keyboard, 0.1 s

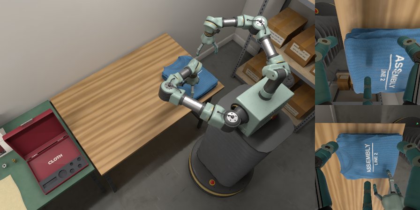R 358 1364 1229, 4 100 4, 15 3 -99, 125, tips 0 -70 147, 61 35 147, -61 35 147. L 252 1512 1010, 0 100 0, -93 0 37, 127, tips 0 72 147, 62 -36 146, -62 -36 146. Base. Camera 2445, 2 87 50, 100 -2 0

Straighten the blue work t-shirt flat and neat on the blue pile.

R> x1 L> a3 r8 w2 x1
